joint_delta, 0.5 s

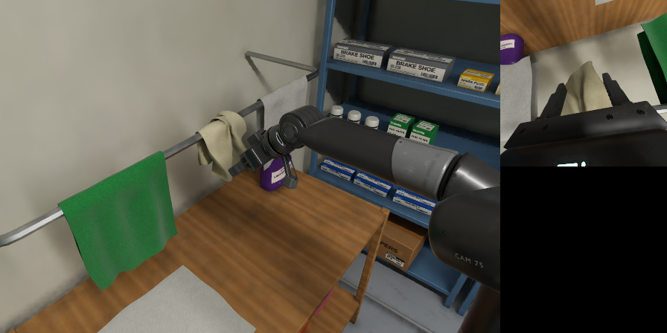R joints -19 -3 22 96 6 42 -7, 470 393 1279, 50 50 -71, -71 70 0, 70. Camera -207 417 1760, 81 -5 -59, -7 -100 -2

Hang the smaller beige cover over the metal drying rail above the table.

R501406462557565537445524
